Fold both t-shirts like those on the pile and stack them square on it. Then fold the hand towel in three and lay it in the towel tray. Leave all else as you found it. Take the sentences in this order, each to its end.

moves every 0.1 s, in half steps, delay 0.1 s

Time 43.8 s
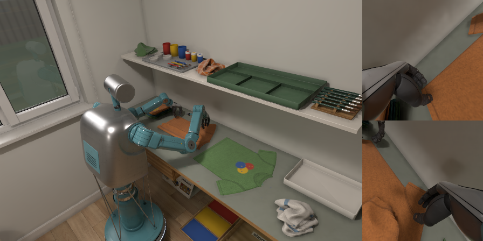C531 R525748634499600499549501587025t515528624i521567625m504568625e490726550 L470757694500600500427500431031t515476624i521431625m504430625e386727656

R552532549502488498500 L504508503t501497500i500502500
R550538546502488498500 L502510502t500500501i500500501
R539538538500490498500 L502508502t500498500i500501500
R529532528500492498500 L502506502t500501500
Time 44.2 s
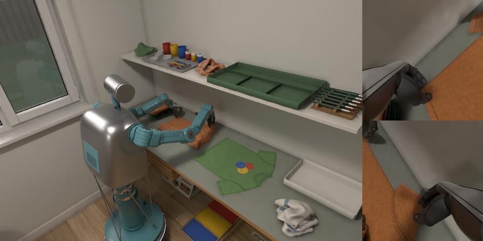C531 R534753644499600500542500591026t515526625i521567625m504568625e490715562 L471758694500600500427500431026t515473624i521433625m504432625e386727655

R517520516
hold
L500500500
hold
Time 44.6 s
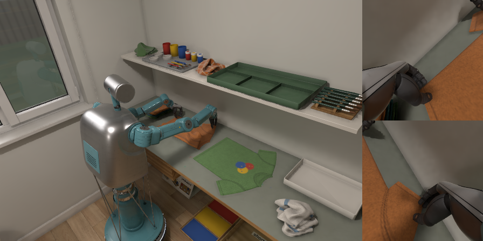C531 R540758649500600500537500593026t515526625i521567625m504568625e487703571 L471759695500600500427500431026t515474624i521433625m504432625e386727655

hold
R500504502 L500504500
R500514502 L500512500
R498520502 L500518500
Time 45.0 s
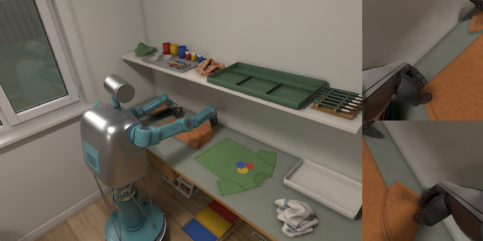C531 R540759649500600500538500593026t515526625i521567625m504568625e487703571 L471760695500600500427500431026t515474624i521433625m504432625e386727655

R496518499 L500516502
R498512498 L502510500
R498510498 L500510500
Lt500499500
